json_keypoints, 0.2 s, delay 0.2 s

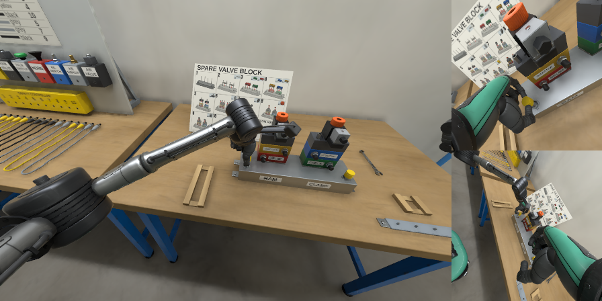R 271 -334 295, -1 1 -100, 87 50 0, 23, tips 17 21 106, 17 73 107, 6 43 74, -10 40 66, -22 39 60. L 541 -125 80, -3 -3 -100, -97 25 3, 8, tips 19 -31 106, 18 -62 108, 6 -45 63, -10 -43 56, -22 -42 51. Base. Camera 184 -10 429, 76 -10 -65, -11 -99 2
{"right": {"points": [272.1, -334.3, 414.9, 252.5, -344.1, 295.0, 289.6, -322.9, 294.8], "thumb": [16.7, 20.5, 105.9], "index": [16.8, 73.2, 107.4], "middle": [6.3, 43.2, 73.9], "ring": [-10.0, 40.2, 66.0], "little": [-21.5, 38.7, 59.6]}, "left": {"points": [545.1, -122.3, 199.4, 527.6, -122.0, 79.9, 554.4, -129.0, 79.1], "thumb": [18.8, -30.9, 106.4], "index": [17.7, -62.4, 108.1], "middle": [6.3, -44.7, 62.5], "ring": [-10.0, -43.0, 55.8], "little": [-22.0, -41.8, 51.0]}, "base": [0.0, 0.0, 0.000]}

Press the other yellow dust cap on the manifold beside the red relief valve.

{"right": {"points": [272.2, -334.3, 414.8, 252.5, -344.2, 294.9, 289.6, -323.0, 294.7], "thumb": [16.8, 19.7, 106.1], "index": [16.8, 72.6, 107.0], "middle": [6.3, 43.9, 73.2], "ring": [-10.0, 40.3, 65.5], "little": [-21.3, 38.7, 59.5]}, "left": {"points": [544.7, -123.9, 198.4, 529.9, -124.4, 78.9, 549.2, -129.5, 78.2], "thumb": [19.4, -43.4, 100.9], "index": [20.7, -50.0, 101.1], "middle": [6.3, -44.8, 62.4], "ring": [-10.4, -42.6, 55.8], "little": [-21.3, -41.0, 51.6]}, "base": [0.0, -0.1, 0.000]}
